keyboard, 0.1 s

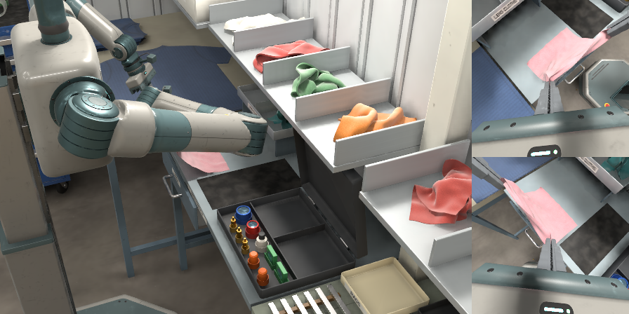R -205 1059 1555, 22 88 42, 89 0 -46, 2. L -283 1059 1769, 41 91 -11, -24 0 -97, 2. Base. Camera 1191, -1 58 82, 100 2 0

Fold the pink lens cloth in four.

R> d3 f1 w2 q1 x2 L> d4 w1 e1 x2
